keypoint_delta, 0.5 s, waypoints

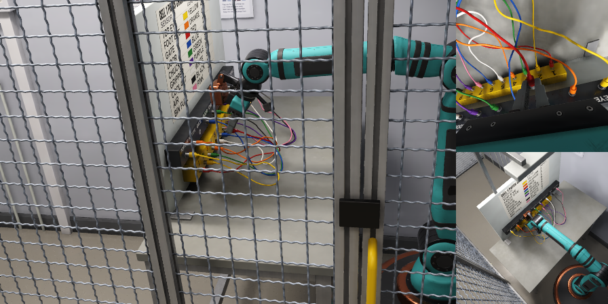R -60 720 1530, -43 89 14, -31 0 -95, 13. Camera 901, -4 47 88, 100 9 0

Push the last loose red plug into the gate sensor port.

R444501503491499482502499505
